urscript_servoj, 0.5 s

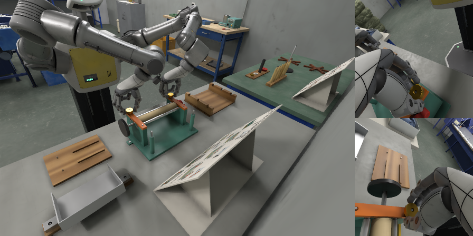R joints 121 28 -113 76 -51 105 -9, 539 -39 133, -1 1 -100, -45 -89 0, 28, tips 15 28 134, 25 70 135, 7 74 135, -11 43 71. L joints 110 69 -97 105 149 -68 -73, 540 179 131, 0 1 -100, 44 90 1, 28, tips 15 -26 134, 26 -74 135, 7 -68 135, -11 -43 70. Torso joints 579. Base. Camera 1074 -295 554, -55 56 -62, 67 74 7
servoj([2.1199, 0.4966, -1.9759, 1.3324, -0.8943, 1.8408, -0.1538]) # right
rq_move(187) # right
set_thumb([0.015, 0.028, 0.134]) # right
set_index([0.025, 0.070, 0.135]) # right
set_middle([0.007, 0.074, 0.135]) # right
set_ring([-0.011, 0.043, 0.071]) # right
servoj([1.9252, 1.2030, -1.6940, 1.8374, 2.6053, -1.1804, -1.2685]) # left
rq_move(185) # left
set_thumb([0.015, -0.026, 0.134]) # left
set_index([0.026, -0.074, 0.135]) # left
set_middle([0.007, -0.068, 0.135]) # left
set_ring([-0.011, -0.043, 0.070]) # left
set_torso([0.579])
set_base([0.000, 0.000, 0.0000])

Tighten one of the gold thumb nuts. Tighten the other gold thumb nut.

servoj([2.1973, 0.5959, -1.8665, 1.6675, -1.3495, 1.6197, -0.7545]) # right
rq_move(228) # right
set_thumb([0.016, 0.044, 0.130]) # right
set_index([0.025, 0.063, 0.133]) # right
set_middle([0.006, 0.070, 0.133]) # right
set_ring([-0.011, 0.044, 0.069]) # right
servoj([2.3736, 1.2802, -2.2788, 2.2353, 2.1751, -0.4275, -0.1661]) # left
rq_move(235) # left
set_thumb([0.017, -0.046, 0.129]) # left
set_index([0.025, -0.066, 0.133]) # left
set_middle([0.007, -0.059, 0.132]) # left
set_ring([-0.011, -0.043, 0.068]) # left
set_torso([0.581])
